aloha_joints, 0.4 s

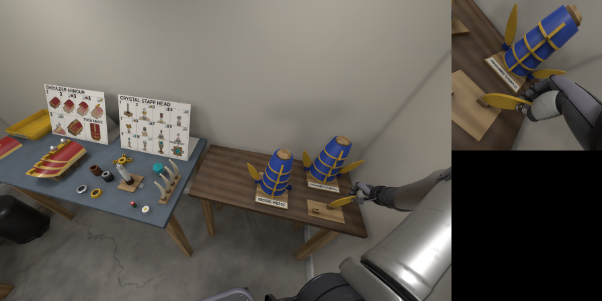R joints 146 61 -48 82 -99 22 63, 319 -608 120, 2 3 -100, 88 -48 0, 0, tips 13 32 104, 19 44 105, 5 44 105, -8 34 52. Torso joints 832. Base. Head -15 46. Camera 128 -24 746, 67 -18 -72, -26 -97 0
[2.545, 1.062, -0.833, 1.438, -1.733, 0.377, 1.099, 0.00, 0.013, 0.032, 0.104, 0.019, 0.044, 0.105, 0.005, 0.044, 0.105, -0.008, 0.034, 0.052, 0.832, 0.000, 0.000, 0.000, -0.262, 0.802]

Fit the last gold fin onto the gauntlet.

[2.552, 1.032, -0.855, 1.453, -1.733, 0.391, 1.121, 0.00, 0.019, 0.070, 0.079, 0.015, 0.026, 0.095, 0.003, 0.024, 0.091, -0.008, 0.034, 0.049, 0.832, 0.000, 0.000, 0.000, -0.262, 0.803]
